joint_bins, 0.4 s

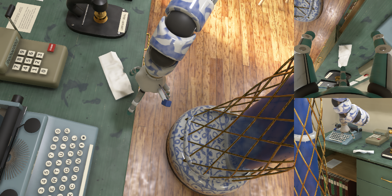R joints -53 2 29 27 55 -34 64, 536 90 922, 11 0 -99, 99 9 11, 142, tips 0 -82 146, 71 41 147, -71 41 146. Torso joints 819. Camera 575 457 1664, -6 -43 -90, -99 -11 12

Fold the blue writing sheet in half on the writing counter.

done
